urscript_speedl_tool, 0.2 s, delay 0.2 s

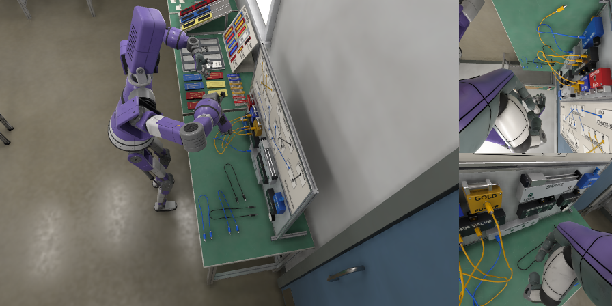R 72 1275 923, -8 96 28, 69 26 -67, 10, tips 18 29 106, 18 65 107, 6 44 74, -10 41 66. L -1 1205 1276, 65 -39 -65, 20 -74 64, 7, tips 18 -31 106, 18 -63 108, 6 -43 74, -10 -40 66. Base. Camera 1576, 7 85 52, 100 -8 0

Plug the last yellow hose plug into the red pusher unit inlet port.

speedl(in_tool([0.000, 0.000, 0.000, 0.00, 0.00, 0.00]), a=5) # right
rq_move(229) # right
set_thumb([0.000, 0.000, 0.000]) # right
set_index([0.000, 0.000, 0.000]) # right
set_middle([0.000, 0.000, 0.000]) # right
set_ring([0.000, 0.000, 0.000]) # right
speedl(in_tool([0.000, 0.000, 0.000, 0.00, 0.00, 0.00]), a=5) # left
rq_move(237) # left
set_thumb([0.000, 0.000, 0.000]) # left
set_index([0.000, 0.000, 0.000]) # left
set_middle([0.000, 0.000, 0.000]) # left
set_ring([0.000, 0.000, 0.000]) # left
set_base([0.000, 0.044, 0.00])
